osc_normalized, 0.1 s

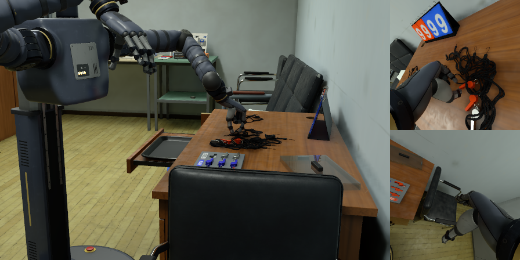R 471 -236 1116, 0 0 -100, 100 0 0, 96, tips 15 -12 123, 21 106 124, 4 106 125, -13 107 122, -28 104 102. L 481 435 811, 0 -1 -100, -59 -81 0, 10, tips 15 -29 124, 15 -64 125, 7 -43 74, -10 -40 65, -21 -39 59. Base. Camera 1122 -1148 1234, -45 86 -24, 89 46 1

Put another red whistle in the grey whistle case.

[0.000, 0.000, 0.000, 0.000, 0.000, 0.000, -1.00, 0.000, 0.000, 0.000, 0.000, 0.000, 0.000, 0.000, 0.000, 0.000, 0.000, 0.000, 0.000, 0.000, 0.000, 0.000, 0.004, -0.006, -0.038, 0.000, 0.000, 0.000, 0.81, -0.002, 0.010, 0.005, 0.000, -0.015, 0.001, 0.001, -0.003, 0.008, 0.000, 0.000, 0.000, 0.002, 0.002, 0.008, 0.000, 0.000, 0.000]
